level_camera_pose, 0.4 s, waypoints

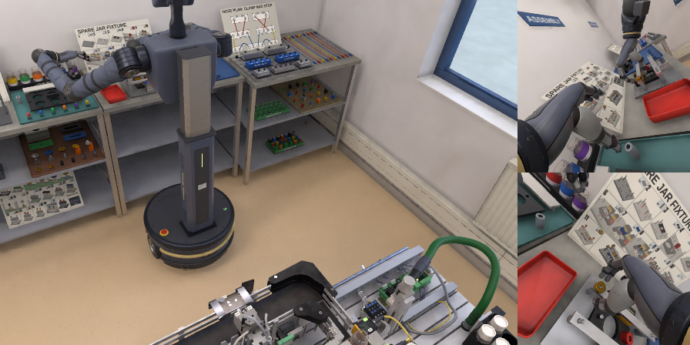R -644 1158 2104, 0 100 0, -66 0 75, 40, tips 15 19 124, 23 74 125, 6 74 125, -10 41 66, -21 39 60. L -853 1104 2039, 33 86 38, -56 50 -66, 96, tips 15 12 123, 21 -106 124, 4 -106 125, -13 -107 122, -28 -104 102. Base. Camera 1247, 5 65 76, 100 -8 0
R339789776500600500434500575040t500500500i500500500m500500500r500500500l500500500 L287776760533586538444550434096t500500500i500500500m500500500r500500500l500500500 B500500500

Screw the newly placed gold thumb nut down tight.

R339790776500600500434500575034t500507499i500497499m500497500r500500499l500500499
